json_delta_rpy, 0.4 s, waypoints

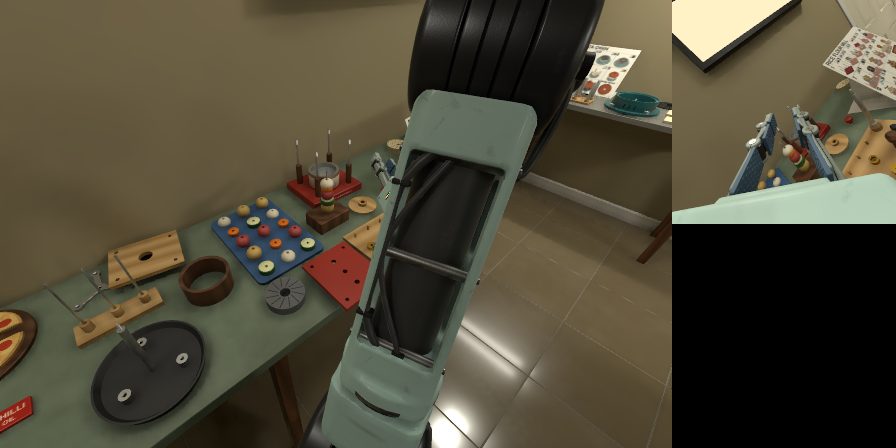R 385 -435 291, 85 -52 1, -46 -76 -45, 30. Base. Head -42 40. Camera -17 78 645, 57 -51 -64, -67 -74 0

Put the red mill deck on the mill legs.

{"arm": {"position": {"x": -83.2, "y": 42.1, "z": -51.0}, "rotation": {"roll": 22.6, "pitch": -20.5, "yaw": 11.0}}, "base": {"forward": -0.1, "left": -0.1, "turn_left": 0.0}, "head": {"pan": 0.1, "tilt": 0.0}}
